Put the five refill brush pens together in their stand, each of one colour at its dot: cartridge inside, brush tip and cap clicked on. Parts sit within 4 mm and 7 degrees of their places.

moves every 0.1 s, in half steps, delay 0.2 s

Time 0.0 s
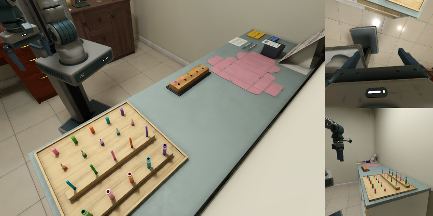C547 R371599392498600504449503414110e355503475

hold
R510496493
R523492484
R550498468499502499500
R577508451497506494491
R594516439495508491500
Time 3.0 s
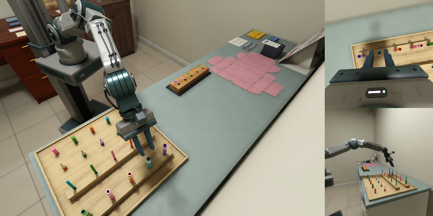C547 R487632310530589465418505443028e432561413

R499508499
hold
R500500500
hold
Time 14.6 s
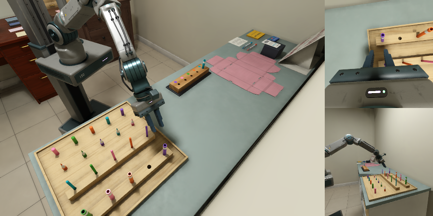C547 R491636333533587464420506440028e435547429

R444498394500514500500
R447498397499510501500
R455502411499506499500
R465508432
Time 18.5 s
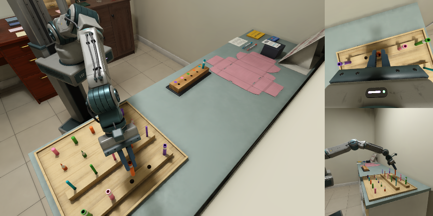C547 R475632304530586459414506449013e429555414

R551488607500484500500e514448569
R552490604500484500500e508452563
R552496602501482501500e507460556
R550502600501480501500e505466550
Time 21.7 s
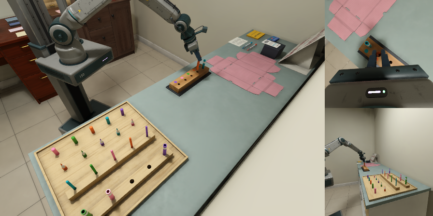C547 R557636464550587502493506400013e447545484

R503512497
R507526496
R507530496
R503524497
R500512500
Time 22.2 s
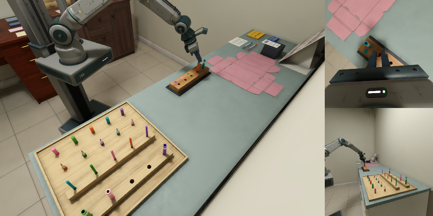C547 R558639463550587502493506400013e449548484

hold
hold
R500498500
R500502500
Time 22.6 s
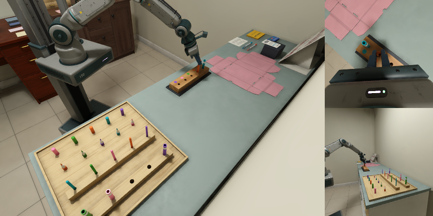C547 R558642463549587502493506400013e449549484

R500516500
R499530499
R499534499
R499526499
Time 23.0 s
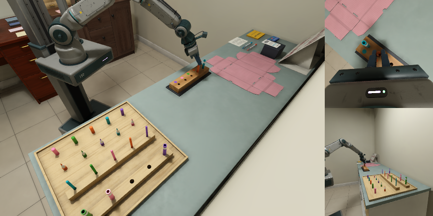C547 R558645463550587502493506400013e450550483

hold
R500504500500500500516
hold
R500502500
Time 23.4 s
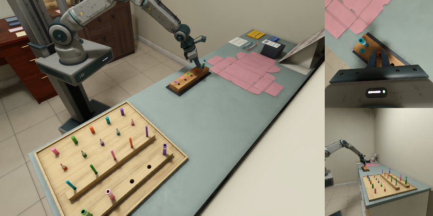C547 R558648463550587502493506400015e451551483

hold
hold
hold
R499476499
R497454497e487480512
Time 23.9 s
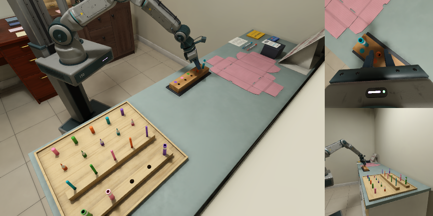C547 R558648463550587502493506400029e451552483

R493448490e484476506
R488462478
R477474448499504499500
R463484423499506499500
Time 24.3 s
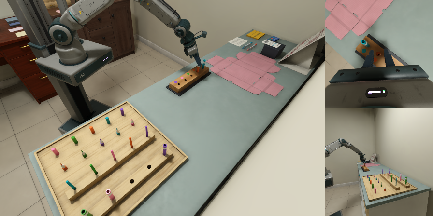C547 R557639461550587502493506400029e448547483

R452492406499510499500
R448498398501512499500
R444500397501514499500
R440498398500516497500
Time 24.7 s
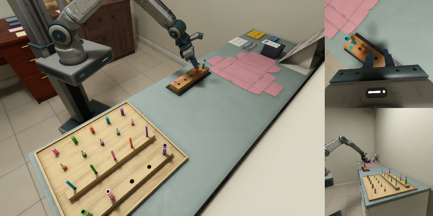C547 R547637442551586498486506401029e443539473

R438498399499518499500
R437498398499518499500
R437498398500520497500
R436496396499520496500
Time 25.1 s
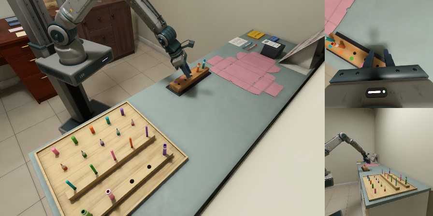C547 R532637418552585490473506404029e437533461

R438496397497520497500
R441500394499522499500
R446498393500524497500
R447498394499524496500
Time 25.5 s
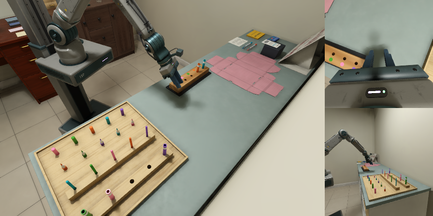C547 R518636396552584482458506409029e430529450

R444498397497522497500
R443498395497522497500
R441498397497524497500e486502467
R440496398497524497500
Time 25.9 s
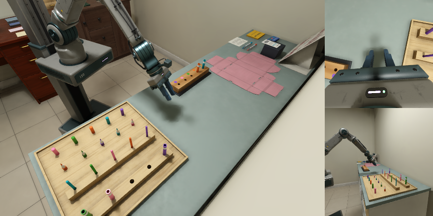C547 R505636374550582472444506418029e425529441

R444496400497524497500
R445498398497524497500
R442500401497524497500
R438498399497524497500
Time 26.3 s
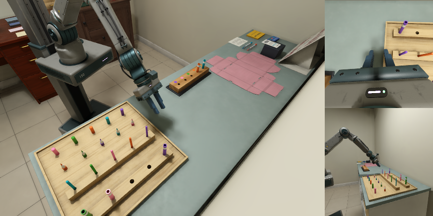C547 R493635353546580462430506429029e423530434

R437494395497522497500
R440492392497522497500
R443492392496522498500
R443496395496522498500
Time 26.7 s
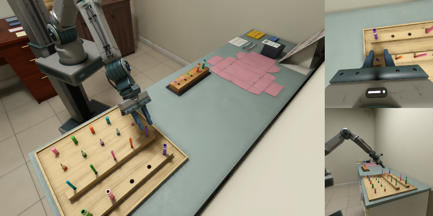C547 R481634334541579454421507439029e421534426

R441496397496520498500e506534465
R438496397497518497500
R440496395499518499500
R439498394497518500500
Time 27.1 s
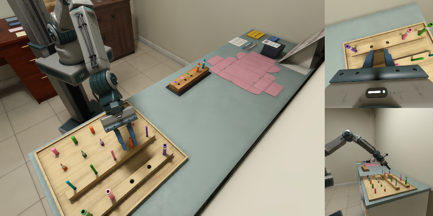C547 R468633312535577447413507452029e421541418

R440498395497516500500
R440498398496514498500
R440500398496512498500
R444504402497510500500
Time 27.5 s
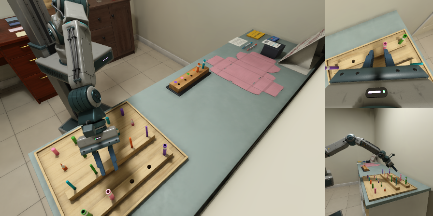C547 R454633290529576442408506462029e420552408

R452510417
R459518434
R474522459499500499500
R488522478
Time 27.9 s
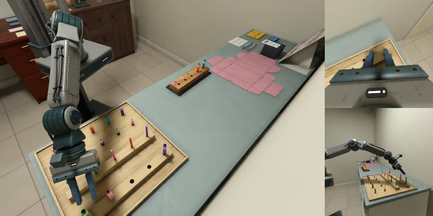C547 R443635273526576441406506466029e414566396

R498512491
hold
R500500500
hold
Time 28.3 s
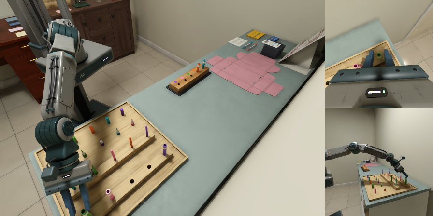C547 R442638270527576440406506466029e412570393

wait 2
R501518499
R501538499
R501544499
R501532499
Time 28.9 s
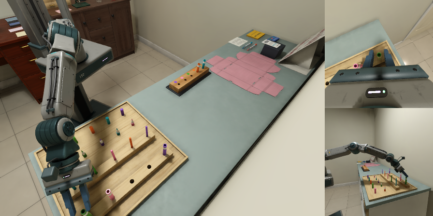C547 R442641270526576440406506466029e412573393

R500516500
hold
hold
R500500500500500500472
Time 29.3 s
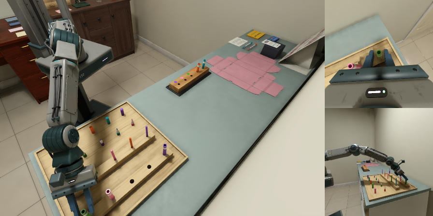C547 R442647270527576440406506466029e412575392

R500500500
hold
hold
R500498500
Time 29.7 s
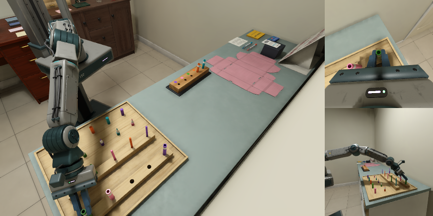C547 R442647270527576440406506466012e412575392

R500486500
R500472500
R501466501
R503470500
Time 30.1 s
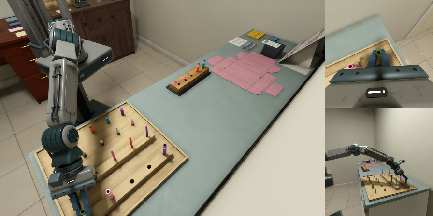C547 R442644269526576440406506466012e412574392

R503480500
hold
R500500500
hold
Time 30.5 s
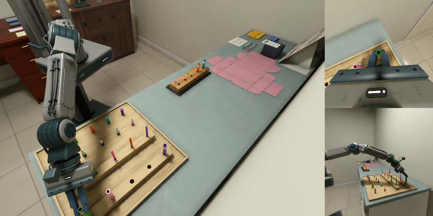C547 R442640270527576440406506466012e412572393

R500496500
R501476504e508488509
R505452512
R516432529
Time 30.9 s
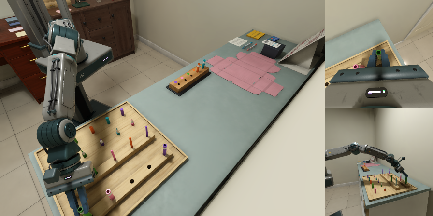C547 R442638270527576440406506466012e413571394

R524424551500498500500
R536432575500494500500
R544448590500490500500
R548466594501488501500
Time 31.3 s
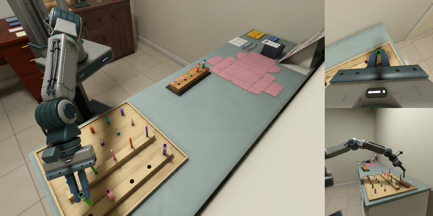C547 R448624279528575440407507464012e416555403

R552478596501486501500
R556486598501484501500
R560488599500482500500
R559490601501482499500e500452554
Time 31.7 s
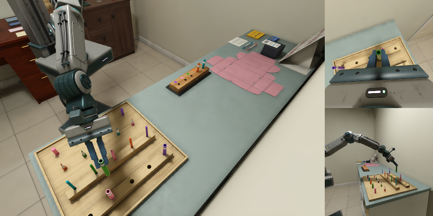C547 R461618302534575444412506454012e418540416

R556494600503482500500
R555498602501480501500
R552504602500478500500
R550506600500478500500
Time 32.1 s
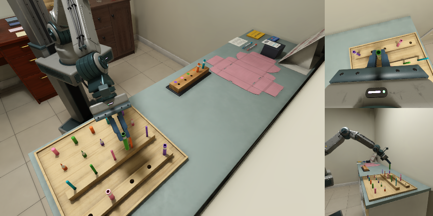C547 R473617323542576450419506442012e417530427

R553508597500478500500
R556510598500478500500
R558512596500478500500
R558510596501476501500
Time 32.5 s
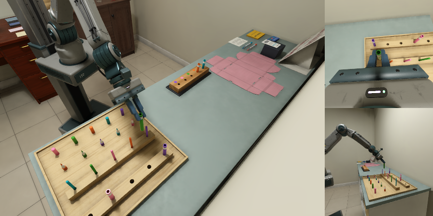C547 R485619343549575457429506430012e413524433

R559508598503476500500
R558508599501476499500
R556508600500476500500
R556510600500476500500
